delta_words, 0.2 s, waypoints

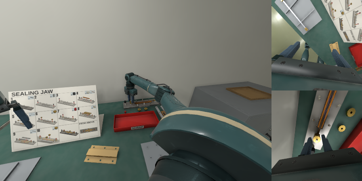R -40 432 637, 1 100 0, 68 -1 -74, 32. L -378 227 156, 0 100 0, 63 0 78, 110. Base. Head -51 28. Camera 1315, 0 47 88, 100 0 0

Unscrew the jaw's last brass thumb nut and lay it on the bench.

R right 1 ccw 8 close 15 L right 0 B500500500
